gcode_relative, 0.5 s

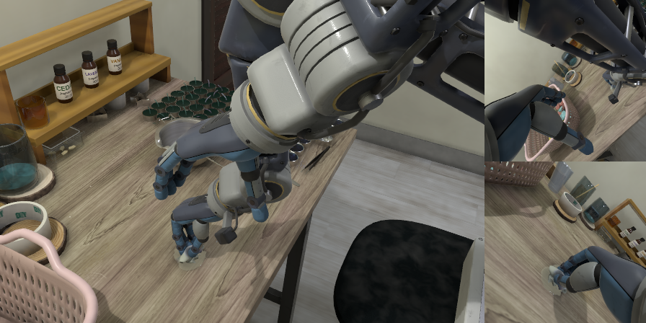R 687 -151 16, 0 10 -99, 100 0 0, 0, tips 13 34 104, 18 46 106, 3 45 105, -10 40 102. L 569 -24 275, 0 0 -100, -100 0 0, 81, tips 13 10 103, 18 -89 104, 3 -89 105, -11 -90 102. Camera 394 295 584, 34 -73 -59, -89 -45 5

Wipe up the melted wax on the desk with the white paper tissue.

T1 G91 G1 X-2.6 Y5.9 Z-0.1 A0.0 B0.0 C0.0 S0.5
